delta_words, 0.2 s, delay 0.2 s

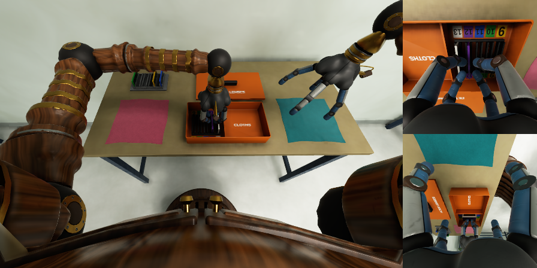R 414 464 419, -22 97 0, -68 -16 -71, 195, tips 0 -110 179, 109 0 179, 0 109 179, -109 0 179. L 49 589 415, -1 100 -1, -71 -2 -71, 31, tips 0 24 179, 24 0 179, 0 -27 179, -23 0 179. Base. Head 0 61. Camera 1524, 0 88 48, 100 0 0

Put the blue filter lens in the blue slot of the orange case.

R left 1i500500500m500500500 L left 52 up 39 away 56 tipaway 0 open 2t500502500i502500500m500500500r498500500 B500500500
